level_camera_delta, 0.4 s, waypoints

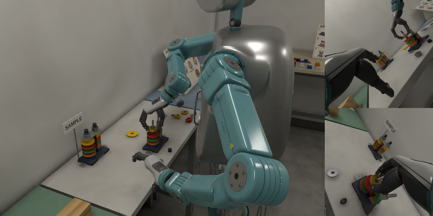R -41 605 1059, -1 100 1, -100 -1 -3, 34, tips 15 21 124, 21 70 125, 4 70 125. L -57 628 782, -41 77 49, 49 64 -59, 96, tips 15 12 123, 21 -106 124, 4 -106 125. Base. Camera 710, 0 44 90, 100 0 0

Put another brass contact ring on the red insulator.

R501511500500500500485t500508499i500494499m501496499 L500500500 B500500500
